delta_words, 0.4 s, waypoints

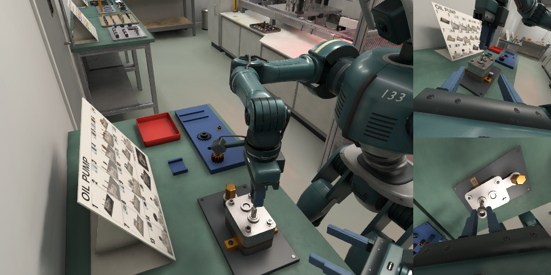R 102 468 439, 0 100 -1, -10 1 100, 21. L 222 493 333, -75 13 65, 66 1 75, 75. Base. Camera 631, -1 57 82, 100 2 0

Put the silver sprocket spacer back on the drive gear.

R down 9 tipaway 0 close 9 L right 0 B500500500
